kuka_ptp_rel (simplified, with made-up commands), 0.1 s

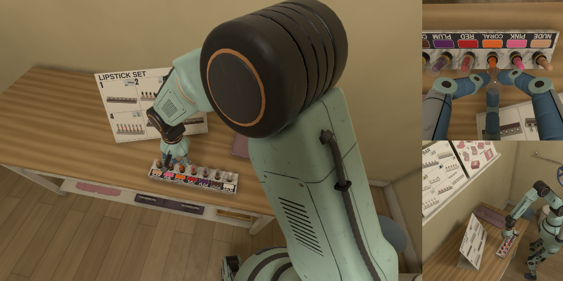R joints -38 33 106 -7 35 -2, 383 305 124, 3 1 -100, 70 71 3, 15, tips 0 -12 145, 13 8 146, -16 9 146. Torso joints 305. Base. Head -3 56. Camera 41 207 746, 56 -3 -83, -5 -100 0

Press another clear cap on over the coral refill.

PTP_REL {A1 0.06, A2 0.25, A3 0.00, A4 -0.04, A5 -0.23, A6 -0.01}
GRIP(0.2)
